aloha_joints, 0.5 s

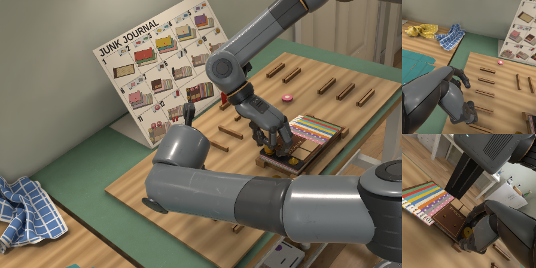R joints 107 15 -118 60 -19 86 46, 448 107 872, 0 1 -100, -100 9 0, 42, tips 17 18 124, 26 76 125, 6 76 124, -13 40 66. L joints 94 112 -109 103 -55 48 -149, 503 348 943, -11 -62 -78, -86 -33 39, 18, tips 17 -22 107, 26 -70 109, 6 -44 75, -13 -40 67. Torso joints 555. Base. Camera 58 866 1581, 49 -63 -61, -84 -52 -14
[1.633, 1.954, -1.897, 1.800, -0.965, 0.835, -2.595, 0.19, 0.017, -0.022, 0.107, 0.026, -0.070, 0.109, 0.006, -0.044, 0.075, -0.013, -0.040, 0.067, 1.871, 0.257, -2.055, 1.044, -0.325, 1.497, 0.810, 0.43, 0.017, 0.018, 0.124, 0.026, 0.076, 0.125, 0.006, 0.076, 0.124, -0.013, 0.040, 0.066, 0.555, 0.000, 0.000, 0.000]

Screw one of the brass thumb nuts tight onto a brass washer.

[1.630, 1.952, -1.900, 1.800, -0.962, 0.829, -2.599, 0.20, 0.018, -0.022, 0.107, 0.026, -0.070, 0.109, 0.006, -0.044, 0.074, -0.013, -0.040, 0.067, 1.979, -0.004, -2.088, 0.853, -0.675, 1.803, -0.011, 0.43, 0.017, 0.018, 0.124, 0.026, 0.076, 0.125, 0.006, 0.076, 0.124, -0.013, 0.041, 0.066, 0.557, 0.000, 0.000, 0.000]
